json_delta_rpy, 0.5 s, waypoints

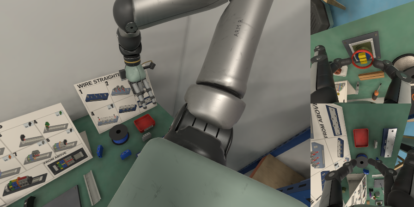R 353 -399 263, 0 0 -100, -90 44 0, 26, tips 0 -23 145, 23 102 129, 0 21 147, -23 102 129. L 574 443 60, 8 -10 -99, 74 68 -1, 46, tips 0 33 129, 23 -92 138, 0 -30 131, -23 -82 143. Base. Head -63 43. Camera 91 -73 589, 33 -65 -69, -89 -46 0

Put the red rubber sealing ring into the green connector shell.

{"right": {"position": {"x": 0.2, "y": -0.5, "z": -0.4}, "rotation": {"roll": 0.1, "pitch": 0.0, "yaw": 0.0}, "thumb": {"thumb_x": 0.0, "thumb_y": 0.4, "thumb_z": -0.9}, "index": {"index_x": 0.0, "index_y": -0.8, "index_z": -0.1}, "middle": {"middle_x": 0.0, "middle_y": 0.8, "middle_z": -0.1}, "ring": {"ring_x": 0.0, "ring_y": 0.0, "ring_z": 0.2}}, "left": {"position": {"x": 1.3, "y": -2.3, "z": 0.0}, "rotation": {"roll": -0.1, "pitch": 0.1, "yaw": -0.6}, "grip": 0.25, "thumb": {"thumb_x": 0.0, "thumb_y": -3.1, "thumb_z": -1.1}, "index": {"index_x": 0.0, "index_y": -0.1, "index_z": -0.6}, "middle": {"middle_x": 0.0, "middle_y": 6.0, "middle_z": -1.9}, "ring": {"ring_x": 0.0, "ring_y": 0.1, "ring_z": 0.1}}}
